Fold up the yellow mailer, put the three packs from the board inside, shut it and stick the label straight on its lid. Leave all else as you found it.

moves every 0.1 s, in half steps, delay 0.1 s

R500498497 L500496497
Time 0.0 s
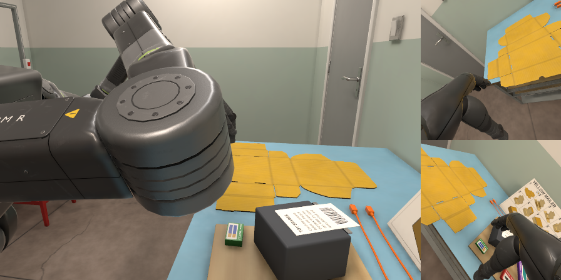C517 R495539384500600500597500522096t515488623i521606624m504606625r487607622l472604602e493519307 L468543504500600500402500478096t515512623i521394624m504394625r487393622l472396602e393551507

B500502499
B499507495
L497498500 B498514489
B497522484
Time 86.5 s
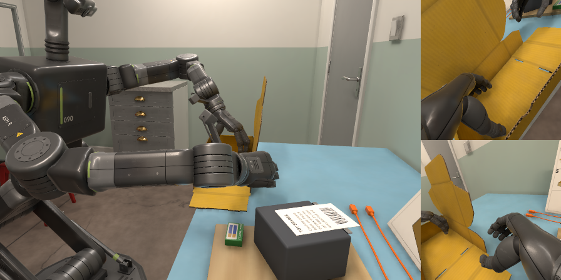C517 R523569412494561579596483520046t515516624i521577626m504577625r487578622l472580609e426550373 L515582478494599491414500551085t514503624i521404626m504403625r487403621l473404607e475515570

L498542499
L496532499
R500500500
hold
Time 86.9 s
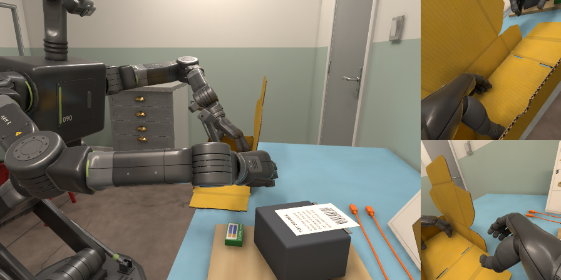C517 R523569412494561579596483520046t515516624i521577626m504577625r487578622l472580609e426550373 L515586478497599490414502550085t514504624i521404626m503405624r487403621l473404607e476519569

Lt502498501
Lm501497503
R500500503 Lt502497501m502496503
R503512522 Lt502496501m502495503
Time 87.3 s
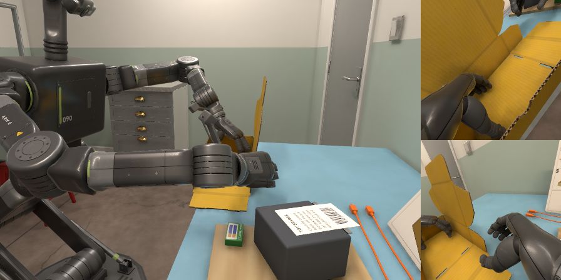C517 R523570412494561579596483520046t515516624i521577626m504577625r487578622l472580609e426550373 L515586477497599490414502550085t514505624i521404626m503406624r487403621l473404607e476519569

R508526543 L492530504
R508534556e505518514 Lt502496500m501494502
R504534555e501518508 Lm501494502
R482522541e479518484 Lt503495500m501493502
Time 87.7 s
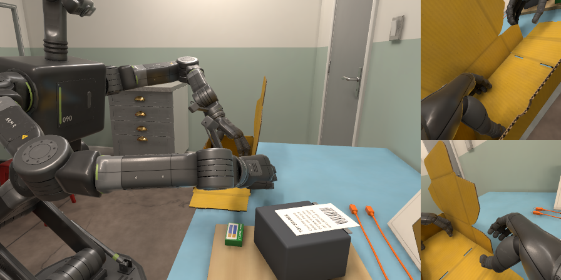C517 R524575420494561579596483520046t515516624i521578626m504577625r487578622l472580609e427553375 L515586478497599490414503550085t514504624i521404626m504406625r487403621l473404607e476519569

R459508529500502500500
R445500524500506500500
R445498531500508500500 Lt502495501m501493502
R451500543500512500500i501497500 Lm501492502
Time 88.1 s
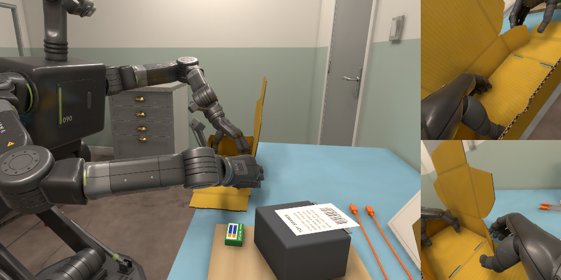C517 R517577427496561579597483518048t515516624i521580626m504577625r487578622l472580609e421556370 L515586478498599490414503550084t515504624i521404626m504405625r487403621l473404607e476519569

R459500549500516497500 Lt503495502
R470500557498518493500i501496499 Lt503494502
R481500558496518489500 Lm501491502
R495500554495516486500e508456489
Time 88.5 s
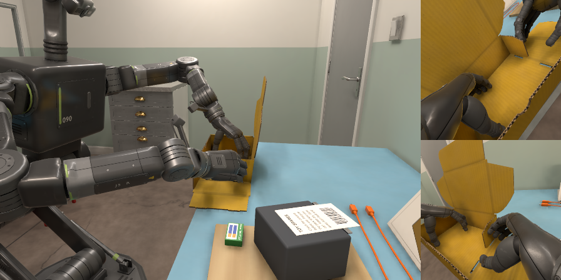C517 R509577437507562578598480507046t515516624i521576625m504577625r487578622l472580609e412555363 L515585478498599490414503550084t515503625i521404626m504405625r487403621l473404607e476519569

R505504546494514485500e518462499
R508504543492512487500i500501501e515502514
R515506546490514487500e509560534 Lm500491501
R528506546488520483500i500502501
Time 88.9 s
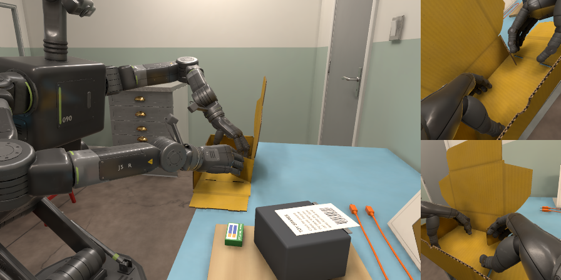C517 R510578446520565574596471499046t515516624i521576625m504577625r487578622l472580609e415550362 L515585478498599490414503550083t515503625i521404626m504405626r487403621l473404607e476519569

R540506537486524485500 Lt503495500
R541502528485524486500 Lm501490501
R508486509480512490500
R466468489472498497500t500499500i500501499m500503500r500501500l500501500
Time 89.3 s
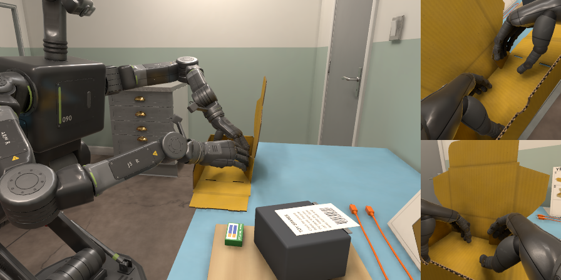C517 R517578453536569563592461489046t515516624i521577626m504576625r487578622l472580609e417566373 L515585478498599490414503550084t515503624i521404626m504404626r487403621l473404607e476519569

R448438473468488499500t500496500i500504499m500507500r500504500l500504500
R453416473472484501500t500499500i500501500m500504500r500501500l500501500 Lm500490500
R463414470472484504500t500494500i500506500m500506500r500506500l501504500e503396452 Lt503496501
R465430467472486507500t500498500i500502500m500501500r500502500l500501500e498398459
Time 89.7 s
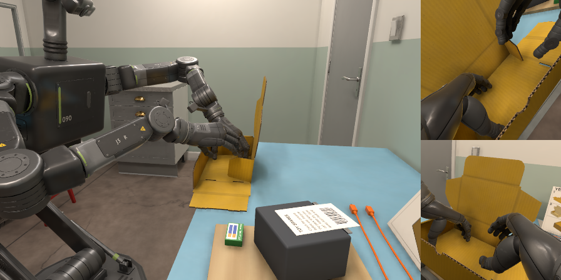C517 R508568449534578552591459501052t515514624i521580625m504582625r487580622l472583610e416557367 L515585478498599490414503550084t515502624i521404626m504404626r487403621l473404607e476519569

R462462454472488514500t500493500i500507500m500505500r500506500l501503500e487414463
R459496442470488523500t500498500i500501500m500501500r500501500l500502500 Lt504496501
R456520435470490527500t500494500i500506500m500505500r500506500l500506499
R455524437471492529500l500505499 Lm501490501
